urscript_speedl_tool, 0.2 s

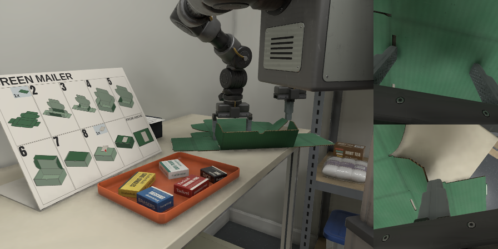R 396 244 1130, 1 100 1, 100 -1 9, 0. L 161 293 1032, 0 100 0, 100 0 9, 109. Base. Camera 308, 0 23 97, 100 1 0

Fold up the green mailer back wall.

speedl(in_tool([0.001, -0.111, -0.056, 0.00, 0.00, 0.00]), a=5) # right
rq_move(254) # right
speedl(in_tool([0.000, 0.000, 0.000, 0.00, 0.00, 0.00]), a=5) # left
rq_move(1) # left
set_base([0.000, 0.000, 0.00])
